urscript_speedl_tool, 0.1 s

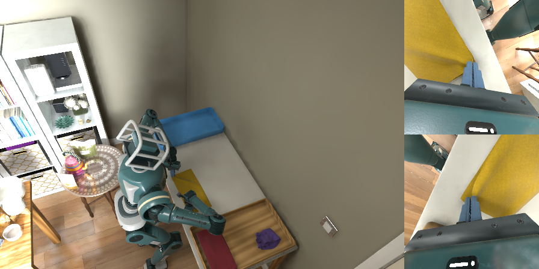R 1 1667 873, 4 99 10, 32 -10 94, 1. L -137 1666 1144, 3 97 -23, -95 10 30, 1. Base. Camera 2451, 3 73 68, 100 -4 0

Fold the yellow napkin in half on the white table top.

speedl(in_tool([0.008, 0.001, 0.005, 0.00, 0.00, 0.00]), a=5) # right
rq_move(254) # right
speedl(in_tool([0.002, -0.004, 0.006, 0.00, 0.00, 0.00]), a=5) # left
rq_move(255) # left
set_base([0.000, 0.000, 0.00])
